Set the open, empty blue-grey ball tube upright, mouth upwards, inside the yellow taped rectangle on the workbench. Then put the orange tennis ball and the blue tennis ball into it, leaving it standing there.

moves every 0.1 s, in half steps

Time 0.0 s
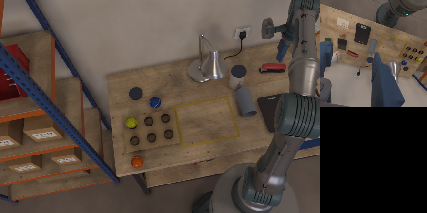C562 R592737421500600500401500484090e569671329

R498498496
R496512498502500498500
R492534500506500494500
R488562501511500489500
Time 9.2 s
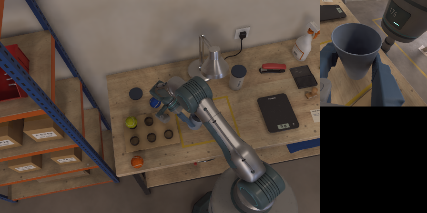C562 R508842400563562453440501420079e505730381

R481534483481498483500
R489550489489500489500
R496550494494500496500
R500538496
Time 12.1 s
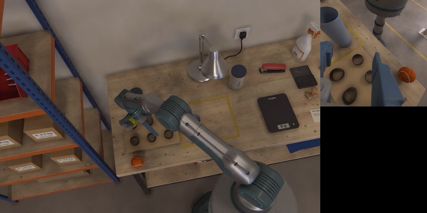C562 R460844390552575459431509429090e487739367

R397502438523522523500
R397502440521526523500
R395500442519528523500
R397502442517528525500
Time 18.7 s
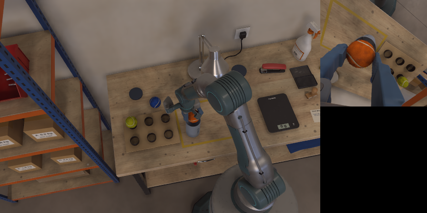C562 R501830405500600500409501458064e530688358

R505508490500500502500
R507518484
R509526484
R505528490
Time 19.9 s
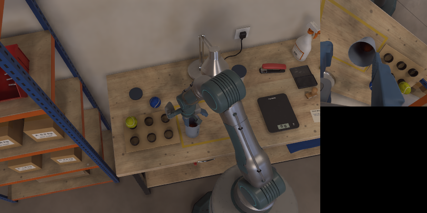C562 R501839402500600500409500458090e527692362

hold
R502476498
R496456504
R473454523498500500500
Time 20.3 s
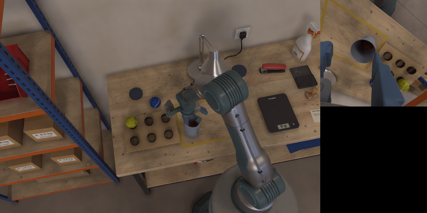C562 R500834403500600500409500458090e528690360

R448470543496500498500
R427492562496498498500
R420510568496498498500
R418518570
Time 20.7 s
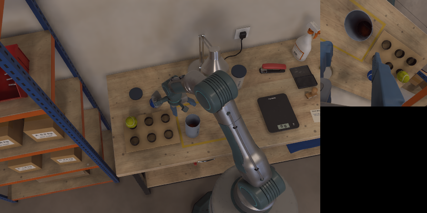C562 R485834416502600497410500457090e522696364

R420518570498500500500
R420518568
R420518566
R422518564
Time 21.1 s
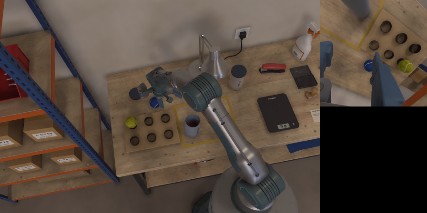C562 R468838430503600496410500457090e513711373

R429518562504500502500
R433520558
R435524557506502504500
R439538553506502504500
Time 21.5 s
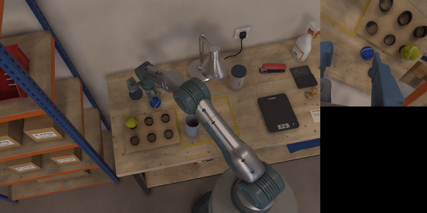C562 R454843442502600498409500458090e505727379

R447552547506502504500
R466558530504500504500
R483552515504500504500
R496530504
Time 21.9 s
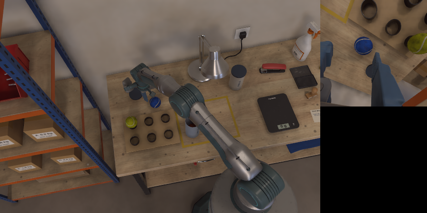C562 R447855448500600499409500459090e501744383

hold
hold
hold
R506512496
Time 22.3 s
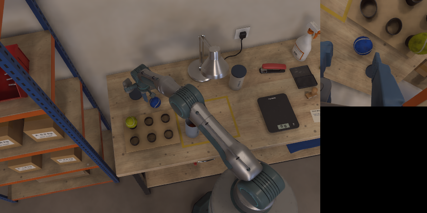C562 R447855448500600500409500459090e500745383

R506528496
R506548494
R504558496
R504554498
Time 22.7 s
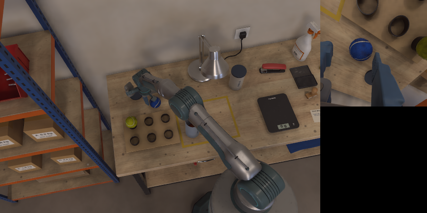C562 R447866448500600500409500458090e500751384

R502544498
R502530498
R500522498
R502512498
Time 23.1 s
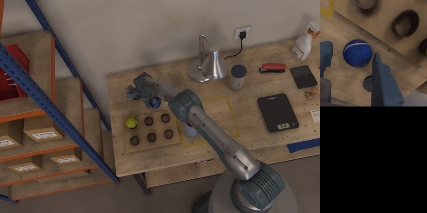C562 R447872448500600500409500459090e499757385

hold
hold
R502494498502500500467
hold
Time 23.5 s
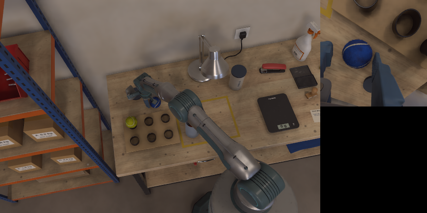C562 R447873448500600500409500458090e499758385

R502496496
hold
hold
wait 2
R502496498500500502492
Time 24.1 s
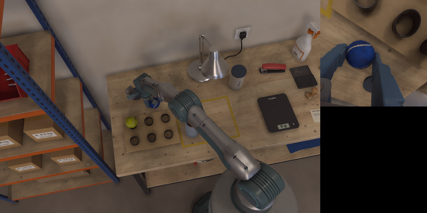C562 R447873448500600501409500458064e499757385

hold
hold
hold
hold
R504470496500500500500
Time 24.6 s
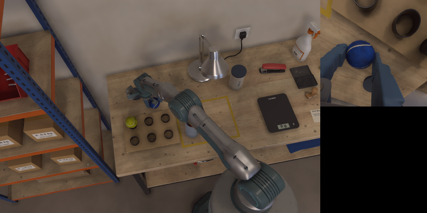C562 R447872448499600500409499459064e499757385

R508442492
R521418481
R536414466498500498500
R547414454
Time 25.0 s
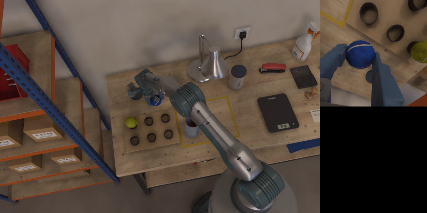C562 R452857444499600501409499459064e501741382

R555420451496498496500
R565428447
R571434446
R573438440498500500500
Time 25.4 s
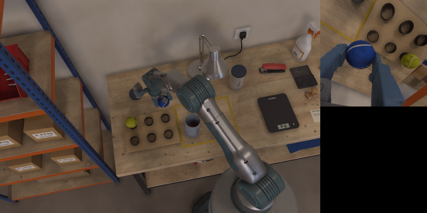C562 R464843433500600500409500458064e508719376

R574438436500500500500
R576444432
R580454430500500500500
R582468430
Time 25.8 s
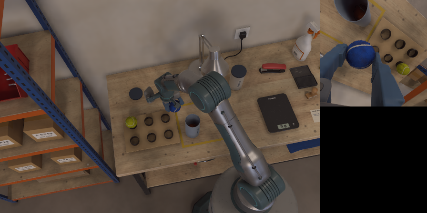C562 R480833420499600501409499458064e518701367

R582478430
R580488432
R577494438
R565498449500502498500
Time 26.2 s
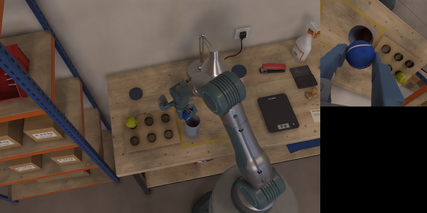C562 R495831407499600501409499458064e527691360

R548498463
R527498479
hold
R502498498498500500500
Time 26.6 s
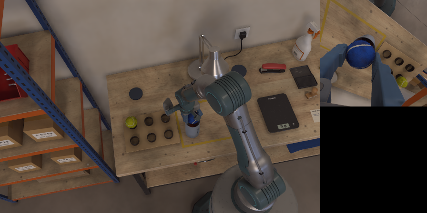C562 R500831403499600501409500458064e529688357

hold
hold
R504508500
R506518500
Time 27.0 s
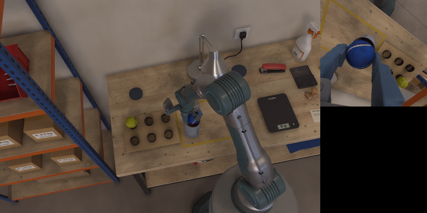C562 R500833403499600500409499458064e529689358

R506524500
R504522500
R504520498
R504516498500502500526
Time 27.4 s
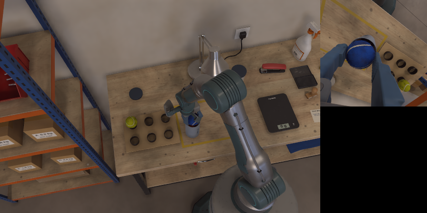C562 R500838404499600500409499459064e527692361

R504508498
hold
hold
hold
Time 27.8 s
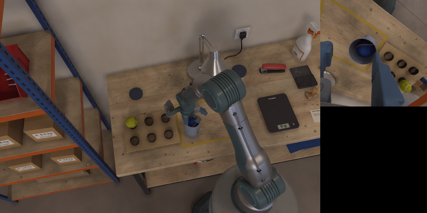C562 R500839404499600500409499459090e527692362

hold
hold
hold
R502476498
R502452496
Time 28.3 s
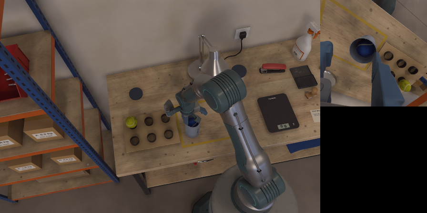C562 R500836404499600500409499459090e528692362

R502430496
R502420496
R502418500
R504422500
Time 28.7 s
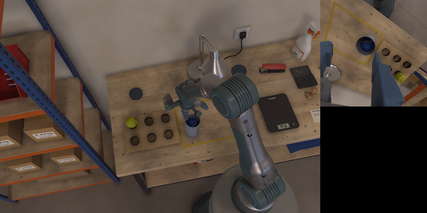C562 R500821403499600500409499459090e533684353

R504436500
R502452500
R502474500
hold
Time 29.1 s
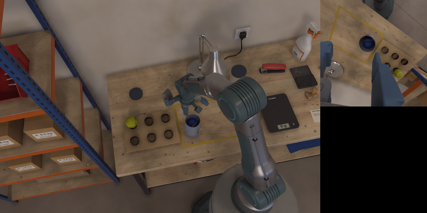C562 R500812404499600500409499459090e537680347

hold
hold
hold
hold
